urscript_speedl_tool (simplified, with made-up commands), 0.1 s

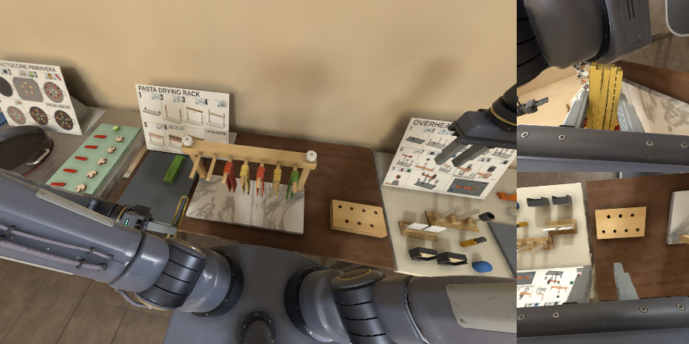R 459 359 276, 0 100 0, -99 0 16, 30. L -250 551 169, 91 40 -11, -33 86 40, 38. Base. Camera 731, 0 83 56, 100 0 0

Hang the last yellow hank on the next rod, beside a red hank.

right: speedl(in_tool([0.000, 0.000, 0.000, 0.00, 0.00, 0.00]), a=5)
right: rq_move(186)
left: speedl(in_tool([-0.019, -0.001, 0.118, 0.33, -0.23, 1.15]), a=5)
left: rq_move(179)
set_base([0.000, 0.000, 0.00])
